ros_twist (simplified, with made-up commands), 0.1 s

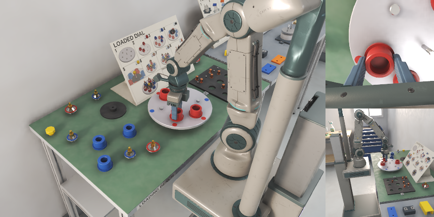R 352 -31 80, -1 0 -100, 34 -94 0, 47. Base. Camera -211 710 885, 50 -58 -64, -76 -65 0

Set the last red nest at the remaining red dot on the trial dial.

twist: {linear: {x: 0.000, y: 0.002, z: -0.013}, angular: {x: 0.00, y: 0.00, z: 0.00}}
gripper: {position: 0.037}
cmd_vel: {linear: {x: 0.000, y: 0.000}, angular: {z: 0.00}}
